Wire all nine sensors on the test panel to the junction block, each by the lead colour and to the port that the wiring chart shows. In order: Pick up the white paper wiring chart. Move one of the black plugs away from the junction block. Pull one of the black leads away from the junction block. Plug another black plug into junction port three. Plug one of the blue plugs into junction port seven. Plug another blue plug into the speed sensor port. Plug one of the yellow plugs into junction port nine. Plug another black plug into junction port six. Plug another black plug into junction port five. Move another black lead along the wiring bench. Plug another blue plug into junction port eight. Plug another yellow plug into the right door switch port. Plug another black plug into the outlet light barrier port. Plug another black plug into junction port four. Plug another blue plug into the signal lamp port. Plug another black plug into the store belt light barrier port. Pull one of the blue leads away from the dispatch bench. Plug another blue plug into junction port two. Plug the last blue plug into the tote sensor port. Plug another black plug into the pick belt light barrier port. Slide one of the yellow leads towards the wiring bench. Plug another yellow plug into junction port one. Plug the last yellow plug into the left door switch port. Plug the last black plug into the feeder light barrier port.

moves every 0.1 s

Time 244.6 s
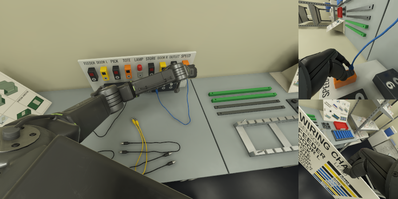C554 R689566214484598490581519556000t512534604i517544605m503543604r489541602l477541592e610528176 L551627382493568573400500490001t514471604i514451605m506462553r491464547l482465543e463597319 E523554

Rt500530483
hold
L496501504
L498501502
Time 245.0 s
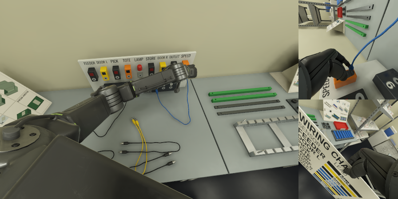C554 R689566214484598490581519556000t512534604i517544605m503543604r489541602l477541592e610528176 L551627382493568573400500490001t514471604i514451605m506462553r491464547l482465543e462597319 E523554

L499500499
L500500496
L500499496
L500499496
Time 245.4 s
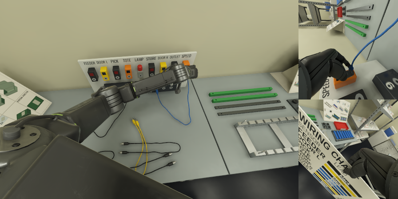C554 R689566214484598490581519556000t512534604i517544605m503543604r489541602l477541592e610528174 L552627381493568573401500490001t512471604i514452605m506462553r491464547l482465543e463597318 E523554

hold
hold
L499499498t502484494i503516493
L499499500t501500500i501500500
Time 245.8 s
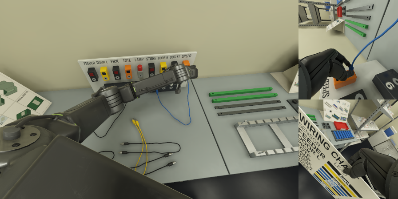C554 R689566214484598490581519556000t512534604i517544605m503543604r489541602l477541592e610528174 L552627380492568573401500490001t512471604i515451605m506462553r491464547l482465543e463597317 E523554

Lt500501500i499499500
Lt500501500i497498500
Lt500501500i499498500
Lt500502500i499498500
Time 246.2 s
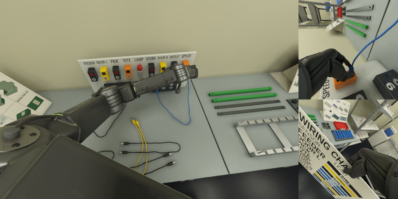C554 R689566214484598490581519556000t512534604i517544605m503543604r489541602l477541592e610528175 L552627381493568573401500490006t512474604i515449605m506462553r491464547l482465543e463597318 E523554

Lt500506500i498494500m500501503r500502502l500500501
L498498499t500506500m500500505r500501503l501502503
L498491496t501504500r500502506l500502504
L497483491t500501500m499500505l500501503
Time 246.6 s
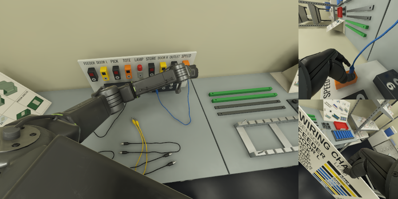C554 R689566214484598490581519556000t512534604i517544605m503543604r489541602l477541592e610528174 L552625380493568573401500490014t513480604i513443606m506462558r492466552l482467547e463597318 E523554

L490479485500501500500m499500502r500500503
L481482480499503500500m500500502r500500502l500500501
L465491475498507500500m500500502r500500502l501501502
L451499471497510500500l500500501
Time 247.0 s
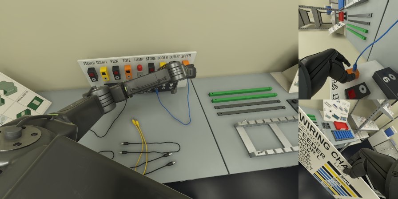C554 R689566214483598490581519556000t512534604i517544605m503543604r489541602l477541592e610528175 L545620373496569572400500495014t512479604i513443606m505463561r492466555l482468549e455598319 E523554

L442504469496512500500l500500502e430497495
L439506467496513500500e427491492
L438507466495513500500m500501501
L439508466495513500500
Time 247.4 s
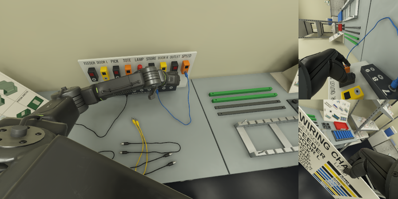C554 R689566214484598490581519556000t512534604i517544605m503543604r489541602l477541592e611528175 L526622362507572569400500509014t512479604i513443606m505463562r492466555l482467550e431596316 E523554

L439508466495513501500
L439508466495513501500
L438508466495512501500
L438508467495512501500
